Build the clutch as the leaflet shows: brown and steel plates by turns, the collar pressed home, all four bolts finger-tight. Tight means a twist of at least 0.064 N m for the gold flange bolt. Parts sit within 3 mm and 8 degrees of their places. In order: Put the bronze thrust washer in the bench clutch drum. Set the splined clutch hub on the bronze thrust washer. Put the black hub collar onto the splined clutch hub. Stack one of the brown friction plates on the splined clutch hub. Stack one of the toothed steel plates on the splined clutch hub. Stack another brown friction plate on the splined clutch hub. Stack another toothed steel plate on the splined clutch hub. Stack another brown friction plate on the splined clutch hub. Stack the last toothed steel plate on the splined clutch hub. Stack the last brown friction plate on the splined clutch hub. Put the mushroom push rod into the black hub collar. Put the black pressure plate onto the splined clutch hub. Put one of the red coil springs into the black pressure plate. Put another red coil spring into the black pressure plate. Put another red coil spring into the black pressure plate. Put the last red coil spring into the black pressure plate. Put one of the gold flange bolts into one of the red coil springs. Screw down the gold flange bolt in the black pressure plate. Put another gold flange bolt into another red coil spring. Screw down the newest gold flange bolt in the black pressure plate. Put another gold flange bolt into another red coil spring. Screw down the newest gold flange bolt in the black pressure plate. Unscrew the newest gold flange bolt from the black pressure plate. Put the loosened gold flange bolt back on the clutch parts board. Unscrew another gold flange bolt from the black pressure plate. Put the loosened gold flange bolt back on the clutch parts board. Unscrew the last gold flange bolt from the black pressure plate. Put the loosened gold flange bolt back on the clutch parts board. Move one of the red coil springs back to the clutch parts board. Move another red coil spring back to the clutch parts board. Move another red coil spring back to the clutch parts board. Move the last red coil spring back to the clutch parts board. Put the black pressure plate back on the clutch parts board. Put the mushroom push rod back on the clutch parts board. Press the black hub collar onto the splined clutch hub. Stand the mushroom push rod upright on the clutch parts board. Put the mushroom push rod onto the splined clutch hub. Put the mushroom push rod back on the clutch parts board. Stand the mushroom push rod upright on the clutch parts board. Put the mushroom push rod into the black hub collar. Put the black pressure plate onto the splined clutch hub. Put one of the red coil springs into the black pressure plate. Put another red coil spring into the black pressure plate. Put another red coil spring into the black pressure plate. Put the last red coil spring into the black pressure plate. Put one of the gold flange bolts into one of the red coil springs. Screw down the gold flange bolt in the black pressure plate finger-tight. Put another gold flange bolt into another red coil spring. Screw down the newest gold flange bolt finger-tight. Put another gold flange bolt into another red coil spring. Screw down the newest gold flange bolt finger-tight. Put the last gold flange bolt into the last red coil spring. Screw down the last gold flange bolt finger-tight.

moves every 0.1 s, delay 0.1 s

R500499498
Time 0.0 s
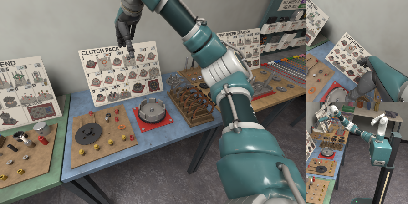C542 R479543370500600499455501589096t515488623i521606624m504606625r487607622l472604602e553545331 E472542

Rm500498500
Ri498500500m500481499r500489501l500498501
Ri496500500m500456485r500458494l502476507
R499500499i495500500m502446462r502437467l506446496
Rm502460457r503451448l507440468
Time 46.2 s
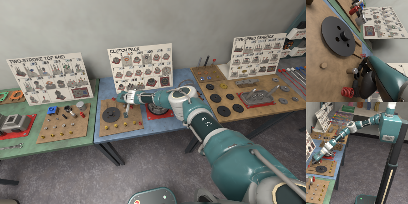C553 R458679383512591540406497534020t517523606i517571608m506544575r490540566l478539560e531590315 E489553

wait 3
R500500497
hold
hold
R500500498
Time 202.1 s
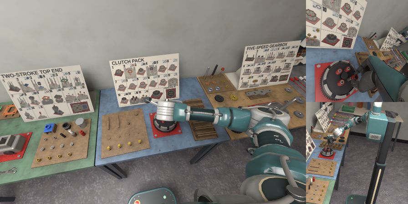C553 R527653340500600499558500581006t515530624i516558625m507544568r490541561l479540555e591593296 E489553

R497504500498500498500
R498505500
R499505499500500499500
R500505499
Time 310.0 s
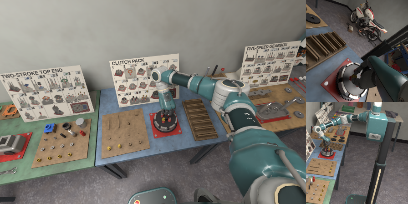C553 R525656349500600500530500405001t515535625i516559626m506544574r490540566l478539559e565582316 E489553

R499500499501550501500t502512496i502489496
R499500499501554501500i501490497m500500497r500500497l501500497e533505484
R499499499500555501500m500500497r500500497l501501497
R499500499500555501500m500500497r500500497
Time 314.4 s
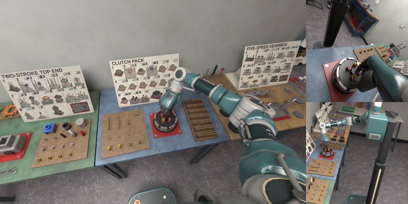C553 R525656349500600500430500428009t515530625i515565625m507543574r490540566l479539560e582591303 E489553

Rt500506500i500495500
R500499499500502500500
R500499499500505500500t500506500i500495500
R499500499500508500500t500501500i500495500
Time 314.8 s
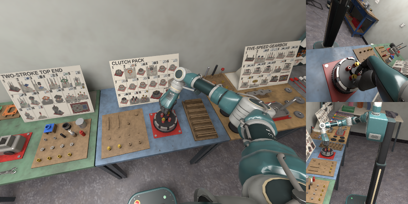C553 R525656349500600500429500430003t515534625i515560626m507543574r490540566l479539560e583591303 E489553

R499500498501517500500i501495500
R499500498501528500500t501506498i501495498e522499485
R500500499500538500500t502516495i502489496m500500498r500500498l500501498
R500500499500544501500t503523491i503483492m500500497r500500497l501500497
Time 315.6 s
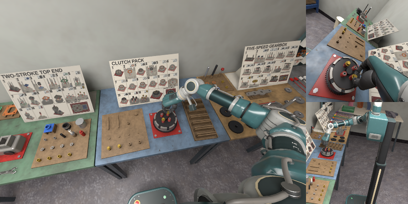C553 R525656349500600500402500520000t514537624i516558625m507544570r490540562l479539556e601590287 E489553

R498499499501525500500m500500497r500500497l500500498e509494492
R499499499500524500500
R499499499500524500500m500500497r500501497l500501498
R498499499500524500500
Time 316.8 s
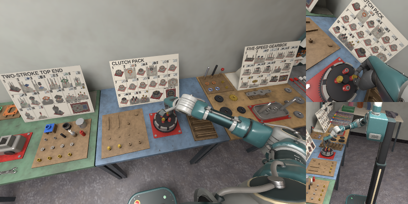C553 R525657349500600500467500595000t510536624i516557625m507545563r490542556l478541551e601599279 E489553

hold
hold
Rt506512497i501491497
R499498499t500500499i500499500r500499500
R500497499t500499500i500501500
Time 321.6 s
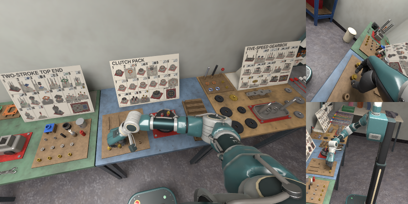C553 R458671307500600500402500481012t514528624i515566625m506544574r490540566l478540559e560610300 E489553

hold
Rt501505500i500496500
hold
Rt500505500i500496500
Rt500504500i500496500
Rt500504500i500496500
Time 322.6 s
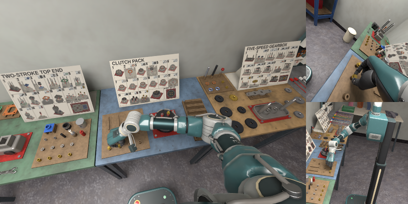C553 R458671307500600500402500482003t515534625i516558626m506544574r490540566l478540559e560610300 E489553

Rt501509497m500500497r500500497l501500497
R500495499t501508498i501495499m500500497r500500497
R501485500500499500500m500500497r500500497l500500498
R509476506500495500500t500506499i501494498m500500497r500500497l500500498
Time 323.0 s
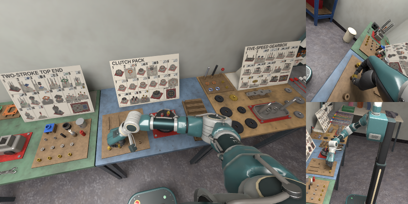C553 R458670307500600500402500481000t515536624i516559626m506544572r490540563l479540557e561609301 E489553

R521472515500489500500m500500497r500500497l500500498
R532475522500484499500
R538481526499480499500t501506498m500500497r500501498l500501498
R541485528499478500500
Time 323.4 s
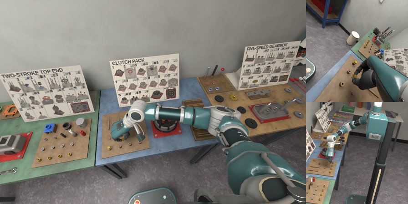C553 R468659314500600500407500464001t515536625i516559625m506544568r490540560l479540554e568600305 E489553

R541486529500478500500
R542486528500478499500m500500498r500501499
R542486528499478499500
R542487529499478499500
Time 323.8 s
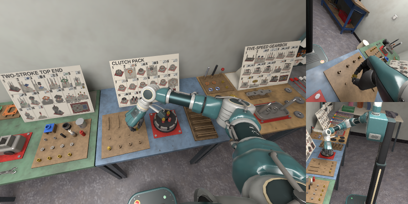C553 R487653327500600500423500436001t515536624i516559625m506544566r490541558l478541553e574593307 E489553

R541487529500478499500
R541489528500478499500
R542491528500478499500
R538497526500480499500e494487509
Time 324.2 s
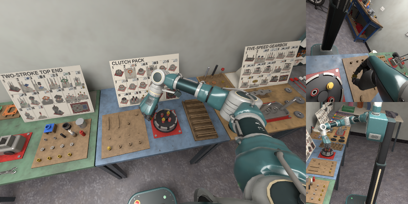C553 R505648339499600500448500415001t515536624i516559625m506544565r490542558l478541553e574587310 E489553

R530506520500484499500
R519510512500489499500
R508506505
hold
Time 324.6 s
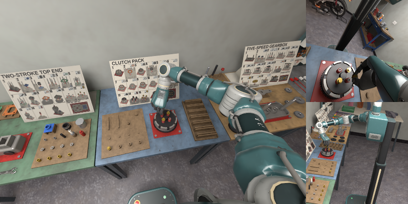C553 R516650346499600500466499406001t515536624i516559625m506544565r490542558l478541553e572585312 E489553

R499499499500500499500
hold
hold
R500501499
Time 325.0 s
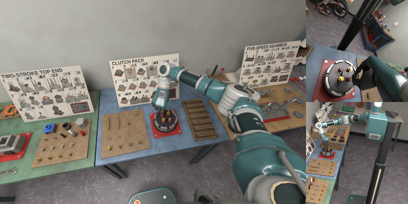C553 R516650347500600500467499406001t515536624i516559625m506544565r490542558l478541553e571585312 E489553

R500503499
R500504499500500501500
R500504500
R500504500500500501500
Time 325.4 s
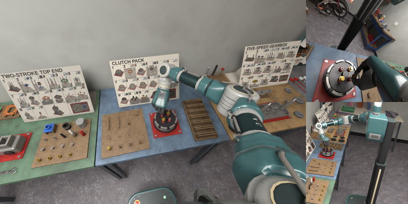C553 R516651347499600499466499406001t515536624i516559625m506544565r490542558l478541553e571586312 E489553

R499505500
R499504499
R499504499
R499504498
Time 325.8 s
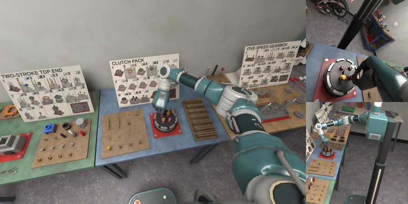C553 R516654347498600499466499406001t515536624i516559625m506544565r490542558l478541553e570587312 E489553

R499505498
R499505499
R499504499
R499499499
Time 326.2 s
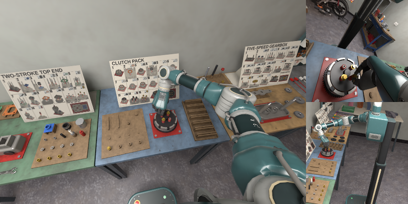C553 R516655347498600499467499406001t515536624i516558625m506544565r490542558l478541553e570587312 E489553

hold
hold
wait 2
R500500498
R500500498500501500500
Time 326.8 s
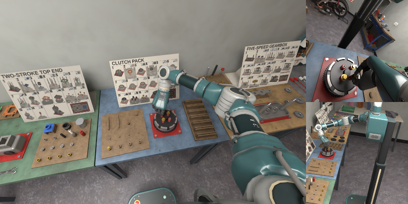C553 R516655347498600499467499406001t515536624i516558625m506544565r490542558l478541553e570587312 E489553

R499500498500509499500
R499500499500520499500t502506498
R499500499501535499500
R500500499501548499500
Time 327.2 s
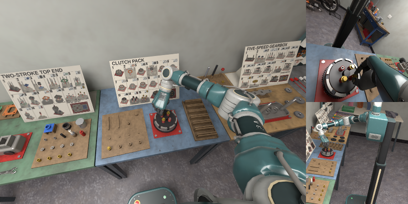C553 R516655347500600500441500420001t516535624i516558625m506544565r490542558l478541553e576589308 E489553

R500500499500554500500e543501473
R500500499500556501500
R500500499501553501500
R500500499501548500500
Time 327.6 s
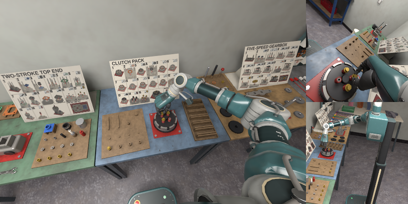C553 R516655348500600499401500486001t516536624i516559625m506544565r490542558l478541553e593589296 E489553

R500501499501545500500
R499501499501543500500
R499500498501541501500e511510481
R499500498501541501500e503529474
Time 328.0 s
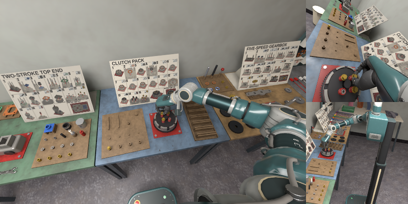C553 R516655348500600499412501548001t516536624i516558625m506544565r490542558l478541553e600589289 E489553

R499500499501543500500e492544470
R499500499501547500500e480553469
R499500499501552500500
R500500499500556499500
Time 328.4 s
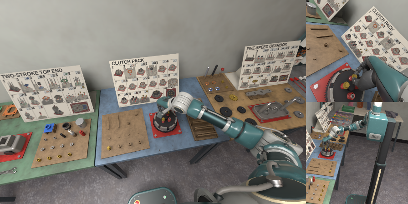C553 R516655348499600499463500593001t515536624i516559625m506544565r490542558l478541553e593608277 E489553

R500499500500557499500
R499499499500557499500
R499500499500557499500
R499499498500551499500
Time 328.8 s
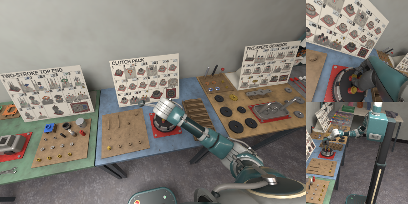C553 R517655348498600500544501590001t516535624i516558625m506544565r490542558l478541553e571624276 E489553

R499499498500531498500
hold
hold
hold
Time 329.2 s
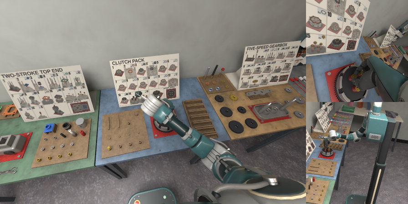C553 R517655347500600500567500574001t516535624i516558625m506544565r490542558l478541553e563626277 E489553

hold
hold
R499499499500497500500t500503499i500498499
R499498499500491500500t500499500i500501500
R500498500500473500500e532489499
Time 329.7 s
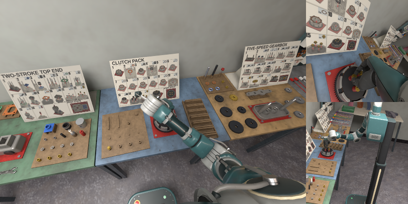C553 R517655347500600500564500577002t516535624i516559625m506544565r490542558l478541553e564626277 E489553

R500498500500454500500t500498500i500501500
R500499499500444500500t500498500i500502500
R499499498500442500500t500498500i500503500
R498499498500442500500e550460505
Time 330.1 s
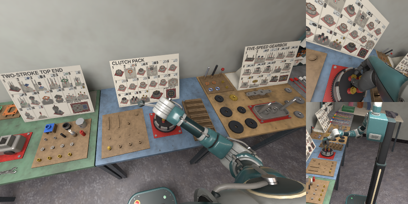C553 R517655348501600499513501599005t516532624i516560625m506544565r490542558l478541553e580619276 E489553

R498499498500443501500t499498500i499502500m500500502r500500502l500500502
R499499499500447501500m500501504l500499504e531457517
R499498499500451502500i499501500m500500504e521456524
R499498499499455501500m500500504r500500502l501499504e512456529
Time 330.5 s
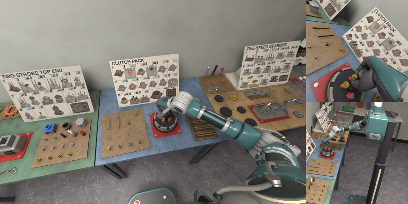C553 R516655347502600500436501577009t516530624i516563625m507544567r490541560l478540555e597603280 E489553

R500498500500459501500e501468526
R500499500500460501500m500500502r500500502l500500502
R499499499499457501500m500500502r500500502l500500501
R499499498499452500500m500500502
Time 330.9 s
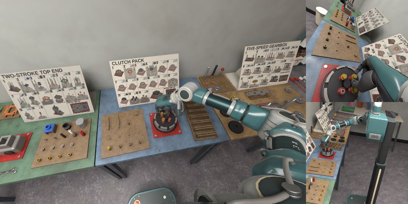C553 R516655347501600500401501516009t515530624i515564625m507544571r490541562l479539559e596590292 E489553

R499499499500447500500m500500502r500500502
R499499499500444500500
R498499499499443500500m500500502
R499499498499443499500r500499501
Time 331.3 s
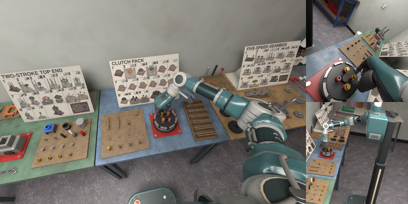C553 R516655347499600500419500442009t515530624i515564625m507544573r490541565l479539559e580592304 E489553

R500499498500442498500e454490528
R500499499500442498500
R500499499500442499500r500500501
R499500499500442499500e467481518
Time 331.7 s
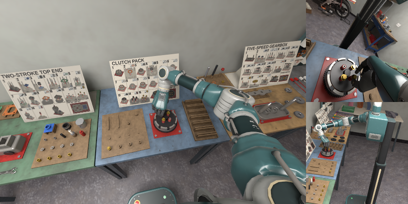C553 R516655347499600500480500402009t515530624i515564625m507544574r490540565l479539559e567589312 E489553

R500500499500453498500e477474516
R501499500501476498500
hold
R501500499500499499500
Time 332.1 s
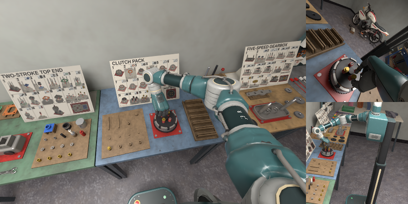C553 R517655347499600500542500409009t515530624i515564625m507544574r490541566l479539559e559581318 E489553

R499499499
R498499499
R499499499500501500500t499505500i500496500
R499499499501502500500
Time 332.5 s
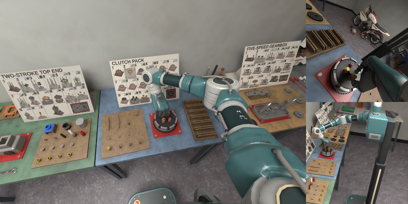C553 R517655347500600499543499410009t515530624i515564625m507544574r490541566l479539559e558581318 E489553

R499499499501503500500i501496500
R499500499500505500500t500504500i500496500
R500500498500512500500t501500500i500496500
R499500498500522500500t500501500i500499500
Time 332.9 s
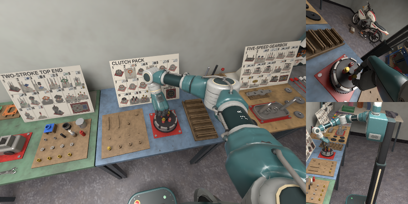C553 R516655347500600500537500407002t515535625i516559626m507544574r490541566l479539559e559582317 E489553

R499500498500534500500t501506498i501496498m500500499r500500499
R499500499500545500500t501511497i501492497m500500497r500500497l500500497e522505492
R500500499500551500500t502512496i502490496l501500497
R499499499501553501500m500500497r500500497
